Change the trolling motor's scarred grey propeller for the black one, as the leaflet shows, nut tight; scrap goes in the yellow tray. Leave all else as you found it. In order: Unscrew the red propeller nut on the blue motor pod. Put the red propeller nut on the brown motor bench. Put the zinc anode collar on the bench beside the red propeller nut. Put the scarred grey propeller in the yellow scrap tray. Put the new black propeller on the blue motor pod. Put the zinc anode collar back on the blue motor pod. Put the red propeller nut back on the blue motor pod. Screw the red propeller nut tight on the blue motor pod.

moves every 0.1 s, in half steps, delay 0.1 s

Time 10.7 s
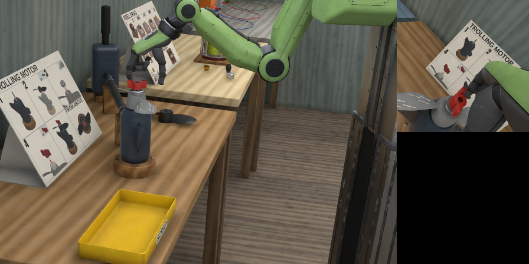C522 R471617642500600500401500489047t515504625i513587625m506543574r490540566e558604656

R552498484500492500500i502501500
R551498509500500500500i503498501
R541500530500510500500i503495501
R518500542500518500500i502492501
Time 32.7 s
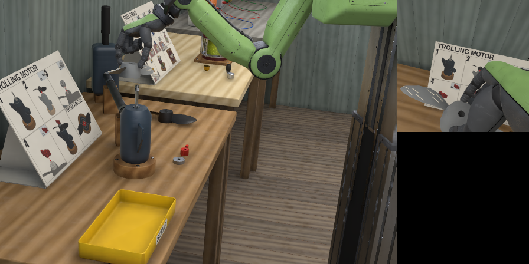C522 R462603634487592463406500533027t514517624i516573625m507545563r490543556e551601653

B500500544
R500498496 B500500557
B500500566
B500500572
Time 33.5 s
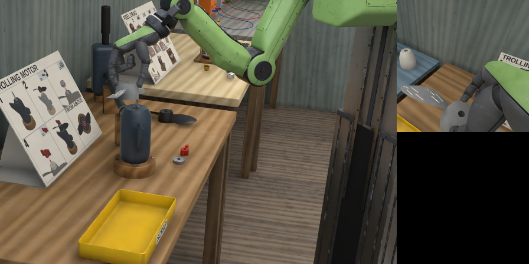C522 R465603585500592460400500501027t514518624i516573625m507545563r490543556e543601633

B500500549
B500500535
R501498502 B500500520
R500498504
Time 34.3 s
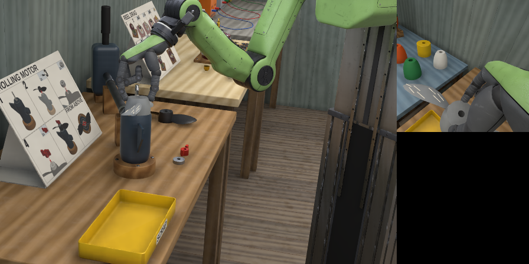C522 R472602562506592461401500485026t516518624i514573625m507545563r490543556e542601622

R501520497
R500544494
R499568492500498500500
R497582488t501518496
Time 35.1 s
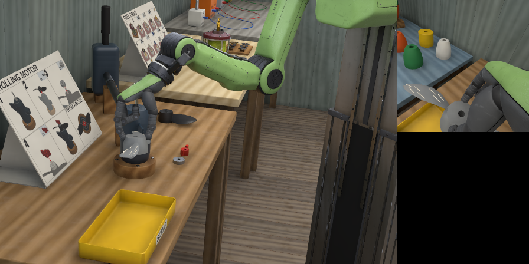C522 R472627559507592461402501483026t516518624i514573625m507545563r490543556e549604625

R498620486498498501500
R497618488t500518497
R499610492
R498598496
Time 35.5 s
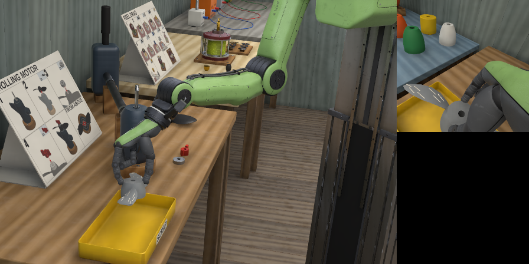C522 R471653556508592461402501481026t516518624i514573625m507545563r490543556e550604625

R497580499
R496560502
R498538501
R499522503500500500500
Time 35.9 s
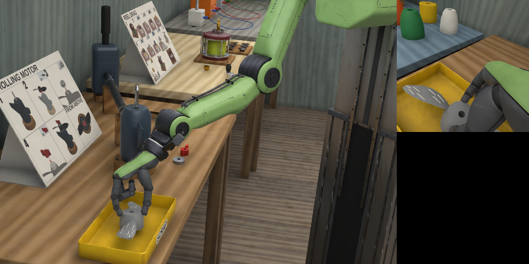C522 R471671555508592461402500482026t515518624i514573625m507545563r490543556e546602622

R498508501
R501504502
hold
hold
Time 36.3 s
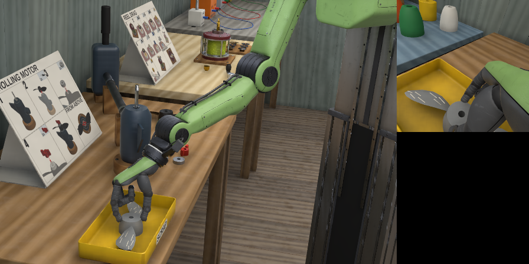C522 R471673555507592461402500482026t515518625i515573625m507545563r490543556e544601621

Rt500510498i501491498
Rt500501500i500501500
Rt500499500i500502500
R501500502t500497500i500502500
R501486502t500496500i500503500
R500466500t500493500i500508500m500499503r500499502
R499440503t500491500i500511500m500500506r500499505
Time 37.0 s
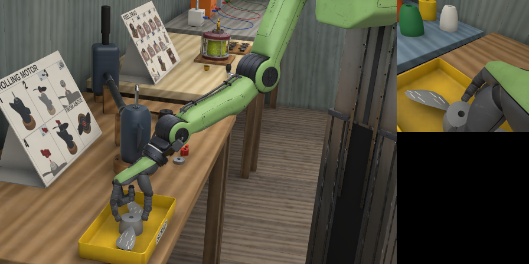C522 R471672555508592461402500482031t515514624i514576625m507545563r490543556e545602622

R499420507m500500506r500499505
R492404527503504501500t500497500m500500506r500499506
R483394548504506500500m500499505r500499505
R476400571507512501500m500499504r500499504
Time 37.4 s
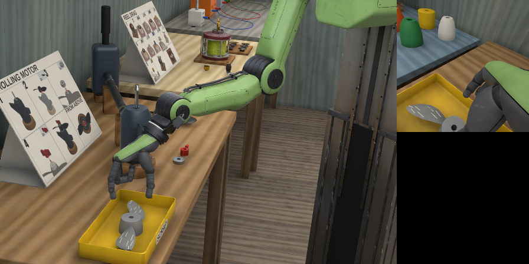C522 R470656557507592461402500483045t515506625i514587625m507544570r490541562e549604626

R473408585507516501500
R471412590508520499500
R471412590508522499500
R469414591508526499500
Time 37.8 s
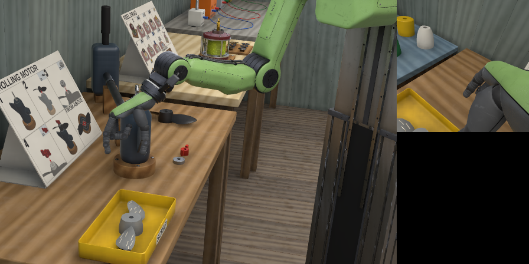C522 R465636574502594465400500493044t515506625i514587625m506543574r490540566e547605637

R469414591510528498500
R467412592510532498500
R469414591508534499500
R473422579508532499500
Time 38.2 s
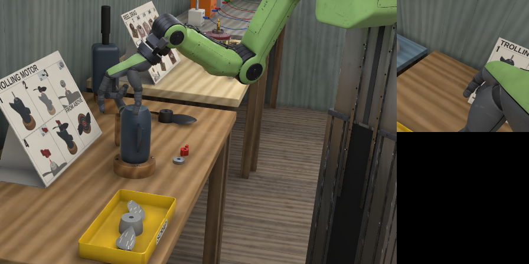C522 R458618593496596471401500514044t515506625i514587625m506543574r490540566e537602648

R476436567508528499500
R481452552506524498500
R487466536504518498500
R493480520502510499500
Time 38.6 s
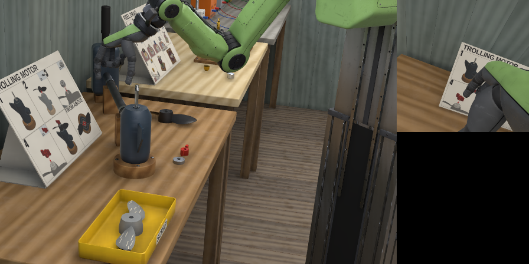C522 R454605608492597477406500534044t515506625i514587625m506543574r490540566e527596655

hold
hold
hold
B499500497
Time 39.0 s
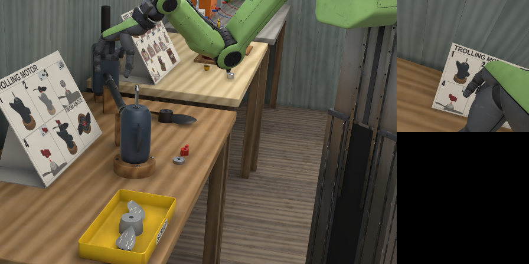C522 R453602610491597478408500538044t515506625i514587625m506543574r490540566e525595656

B497500487
B494500471
R502500504 B491500455
B488501443
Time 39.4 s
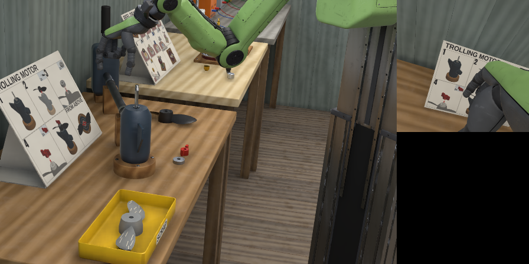C522 R453602619490597479410500543044t515506625i514587625m506543574r490540566e528595660

R502498504500502500500 B486501434
R503498501 B485501428
B485501426
R502500499 B485501426
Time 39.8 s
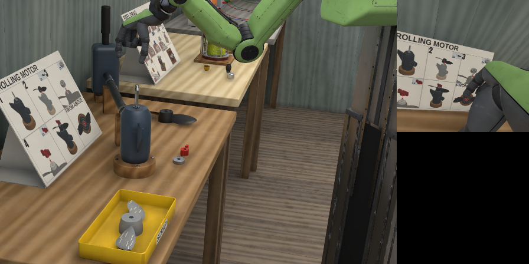C522 R462602653486597481420500560044t515506625i514587625m506543574r490540566e541595677

B485501431
B487501439
B489501450
B492500463
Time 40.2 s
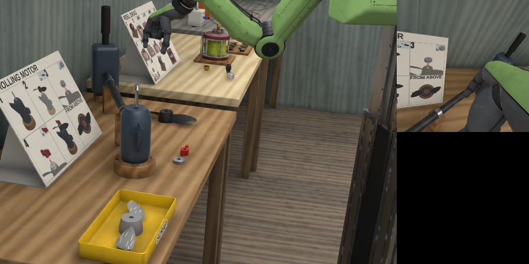C522 R477602684483597484434500575044t515506625i514587625m506543574r490540566e559595692

R497500497 B495500479
R497500497
R496500495500498500500
hold
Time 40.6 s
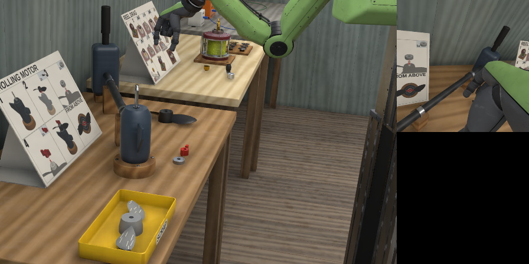C522 R482602692482597485438500578044t515506625i514587625m506543574r490540566e567595697

R500500500
hold
hold
hold
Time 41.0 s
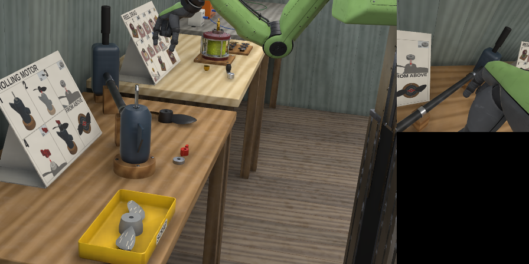C522 R481602692482597485437500578044t515506625i514587625m506543574r490540566e567595697

hold
R500508500e500508500
R500522500e500524500
R500538500e500538500
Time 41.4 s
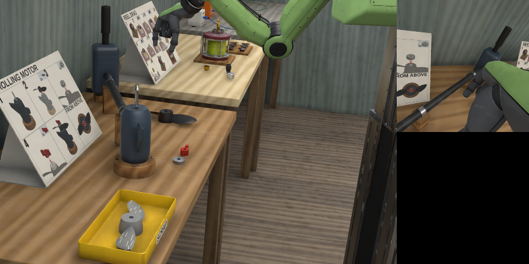C522 R481603692482597485437500578044t515506625i514587625m506543574r490540566e567595697

R500548500e502544499
R499550498e504544498
R499542498e500542500
R502524499e496534500
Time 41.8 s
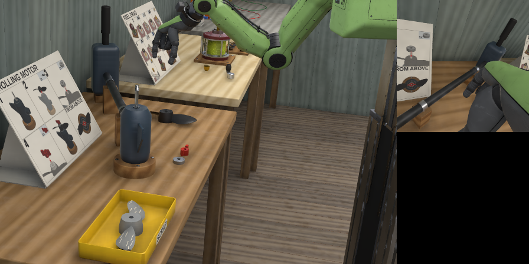C522 R481613692482597485437500578044t515506625i514587625m506543574r490540566e567604697

hold
R500500500
hold
hold
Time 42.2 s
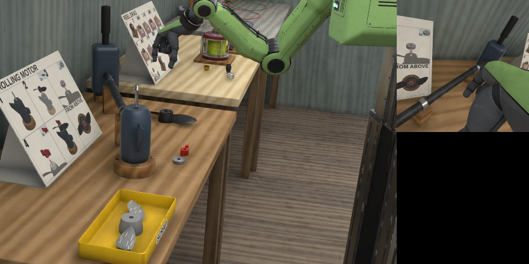C522 R481615692482597485437500578044t515506625i514587625m506543574r490540566e567608697

hold
R503514518500508500500
R507530538500516500500
R512546560500524500500
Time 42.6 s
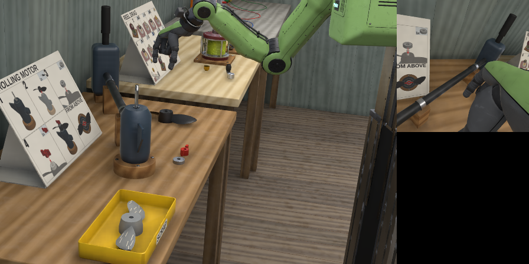C522 R482617694481597486440500580044t515506625i514587625m506543574r490540566e567608698

R512558575500528500500
R516570589500534500500
R519578601500536500500
R519582607500538500500
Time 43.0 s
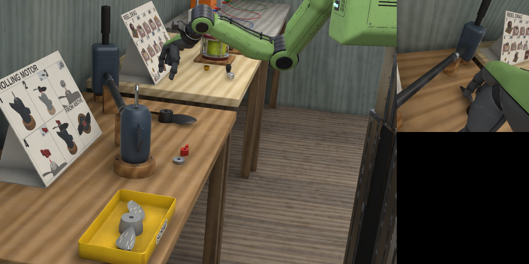C522 R484630710479597490459500591044t515506625i514587625m506543574r490540566e574606706

R520582609500536500500
R519580607502532499500
R518578603502528499500
R517566591500524500500
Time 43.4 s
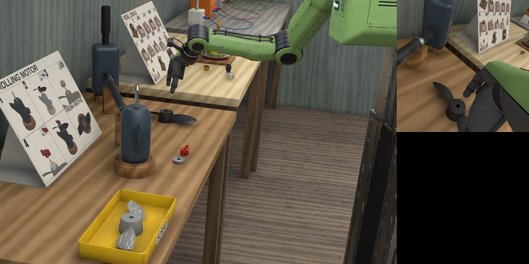C522 R488648733478597496482500598044t515506625i514587625m506543574r490540566e578604712

R514554574501518502500
R510538554501512502500
R507526538
R504512520
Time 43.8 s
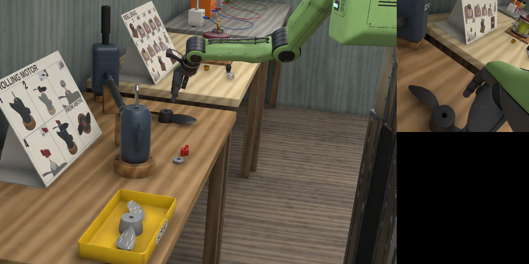C522 R490659747477597498494501600044t515506625i514587625m506543574r490540566e577602714

R503502507
R503498501500502500500
hold
hold
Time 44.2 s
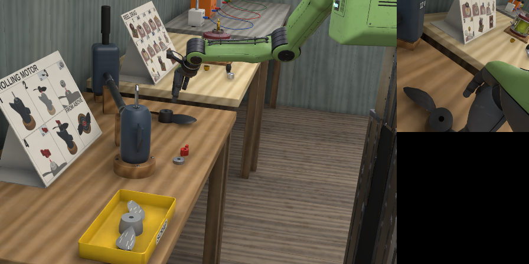C522 R491660749477597499495500600044t515506625i514587625m506543574r490540566e576602714

R492510501500492500500t500503500i501497500
R482524503500484500500i501496500
R474540505500476500500t500509500i501490500m500500498r500500498
R474550505500474500500t500501500i500498500m500501500r500499500
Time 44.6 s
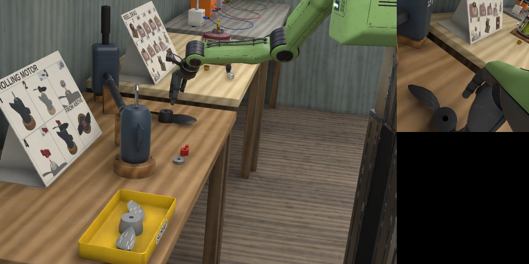C522 R488663749477597497487500599040t515509625i515584625m506543574r490540566e575602713

R482550503500478500500i500502500r500500501
R492544501500482500500t500498500
R499530503500488500500m500500501
R501520502501492502500
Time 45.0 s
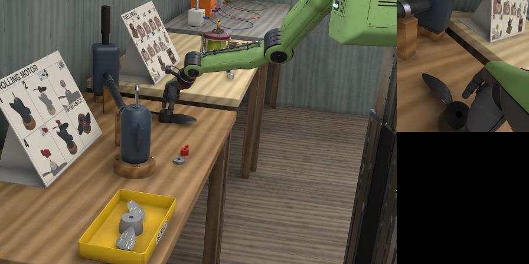C522 R485673750479597494472500596039t515510625i515583625m506544574r490540566e571602710

hold
hold
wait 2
Rt500505500i500495500
hold
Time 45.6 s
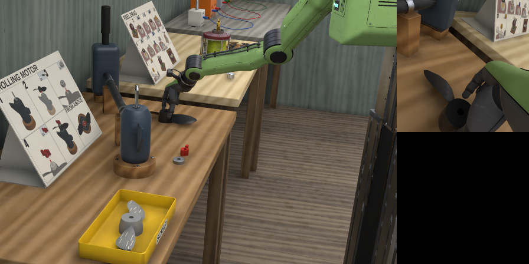C522 R485675750478597493470500595039t515510625i515584625m506544574r490540566e570603709

Ri500495500
Rt500503500i500495500
Rt500503500i500495500
Rt500504500i500495500
